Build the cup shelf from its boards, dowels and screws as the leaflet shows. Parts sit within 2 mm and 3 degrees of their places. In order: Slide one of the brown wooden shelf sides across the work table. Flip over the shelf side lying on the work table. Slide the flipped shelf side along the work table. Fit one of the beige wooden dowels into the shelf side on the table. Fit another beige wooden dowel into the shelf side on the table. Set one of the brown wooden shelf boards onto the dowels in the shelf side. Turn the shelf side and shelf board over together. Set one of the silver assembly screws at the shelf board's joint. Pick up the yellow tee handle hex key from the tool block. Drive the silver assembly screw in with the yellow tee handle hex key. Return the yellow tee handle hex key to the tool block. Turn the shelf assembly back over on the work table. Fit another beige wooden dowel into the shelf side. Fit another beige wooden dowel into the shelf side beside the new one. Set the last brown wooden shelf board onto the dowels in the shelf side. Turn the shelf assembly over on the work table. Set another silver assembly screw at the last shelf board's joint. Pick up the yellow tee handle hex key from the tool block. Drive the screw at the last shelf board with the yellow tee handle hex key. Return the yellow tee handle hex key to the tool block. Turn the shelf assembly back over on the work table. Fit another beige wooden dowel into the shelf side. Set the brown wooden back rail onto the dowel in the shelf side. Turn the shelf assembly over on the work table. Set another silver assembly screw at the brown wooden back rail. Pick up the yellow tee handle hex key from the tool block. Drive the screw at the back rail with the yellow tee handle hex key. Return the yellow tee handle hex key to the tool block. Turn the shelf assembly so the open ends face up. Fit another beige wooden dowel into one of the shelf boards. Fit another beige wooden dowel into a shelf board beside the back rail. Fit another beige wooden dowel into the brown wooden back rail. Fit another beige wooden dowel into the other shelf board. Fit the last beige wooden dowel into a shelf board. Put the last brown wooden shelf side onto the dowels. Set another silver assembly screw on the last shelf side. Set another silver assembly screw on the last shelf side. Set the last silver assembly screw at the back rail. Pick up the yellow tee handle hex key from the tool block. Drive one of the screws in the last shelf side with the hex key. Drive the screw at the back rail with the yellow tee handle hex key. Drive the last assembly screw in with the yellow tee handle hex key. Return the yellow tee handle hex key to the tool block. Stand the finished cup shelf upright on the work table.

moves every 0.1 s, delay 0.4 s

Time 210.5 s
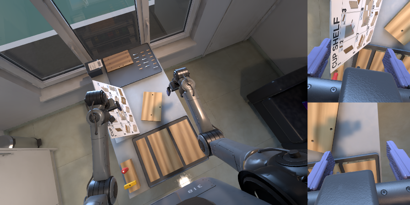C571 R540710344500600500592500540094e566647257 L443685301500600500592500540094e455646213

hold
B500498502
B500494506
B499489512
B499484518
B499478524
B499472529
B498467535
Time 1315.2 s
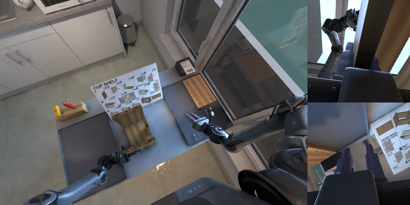C571 R559712302453559566412468465026e625610279 L479708253592499540460500592021e404632201

R536512472504499490500e507508475
R532515474503499491500
R527517476502499492500e502511475
R516518486502499495500
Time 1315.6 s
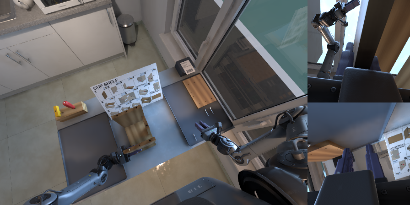C571 R574718289461562568409484463026e628613270 L479708253592499540460500592021e405632201

R508519492
R502516498
R501513499
R501508500
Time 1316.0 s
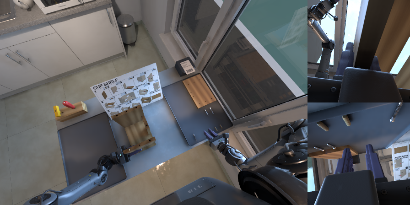C571 R589725278468564570408498460026e630617260 L479708253591499540460500591021e404632201

R500504500
R500502500
hold
hold
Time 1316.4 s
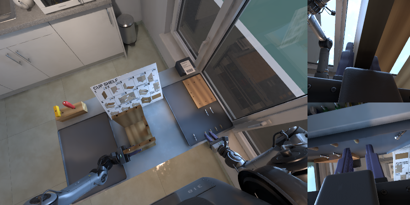C571 R591732275469564571408500460026e627622255 L479708253592499540460500592021e404632201

hold
R500501501
R500502501
R499503501
R500504500500500499500
hold
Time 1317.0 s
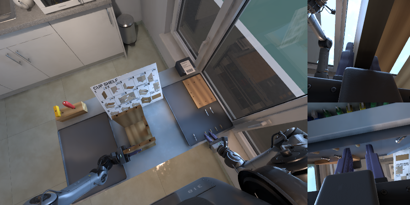C571 R591733275469564570408500460026e626623255 L479708253592499540460500592021e404632201

R500501500
R499501501
hold
R499501500
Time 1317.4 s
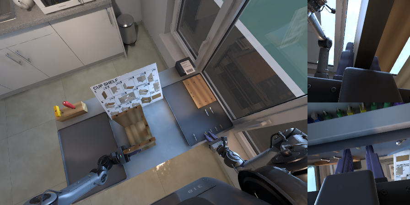C571 R591734275469564570408500460026e625624254 L479708253592499540460500592021e404632201

R500501500
R500501500
R500501501
hold
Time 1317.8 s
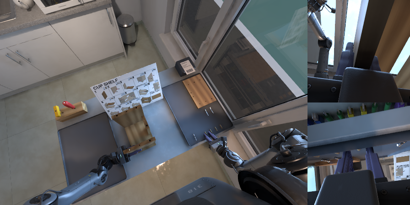C571 R591735275470564570408501460026e625624254 L479708253592499540460500592021e404632201

R500501501
hold
hold
hold
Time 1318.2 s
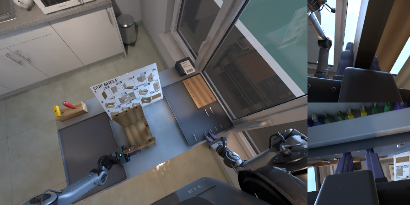C571 R591735275470564570408501460026e625624254 L479708253592499540460500592021e404632201

hold
hold
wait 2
R500500500500500500494
hold
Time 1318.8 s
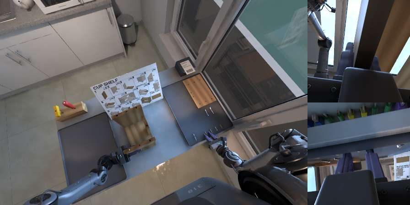C571 R591736275470564570408500460026e625625254 L479708253592499540460500592021e404632201

hold
R499500501500500500494
R499500501500500500494
R500500501500500500494
R500500501500500500495
R500500501500500500496
R499500500500500500497
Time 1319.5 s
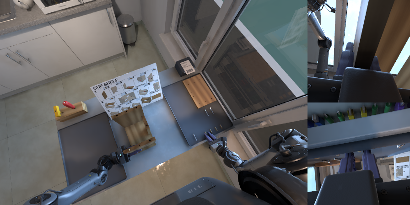C571 R591736275469564570408500460018e625625254 L479708253592499540460500592021e404632201

hold
R500500500
hold
hold
